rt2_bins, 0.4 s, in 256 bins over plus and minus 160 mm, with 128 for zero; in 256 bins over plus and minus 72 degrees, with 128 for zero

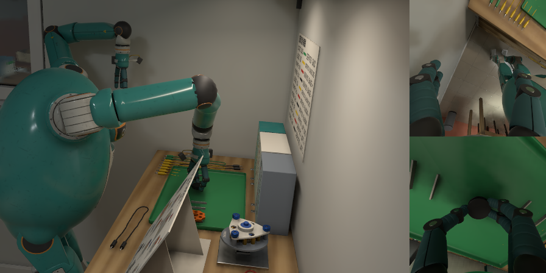R 458 -40 34, 0 -1 -100, -14 99 -1, 30, tips 0 -23 145, 12 24 146, -12 23 146. L 253 376 299, 0 0 -100, 0 -100 0, 126, tips 0 75 145, 12 -74 147, -12 -74 147. Base. Camera -59 -1386 691, 35 88 -31, 94 -34 7

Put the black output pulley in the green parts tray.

0 128 129 117 128 128 129 225 128 128 128 128 128 128 128 128 128 128 128 128 128 128 128 0 128 128 128 128 128 128 128 128 128 128 128 128
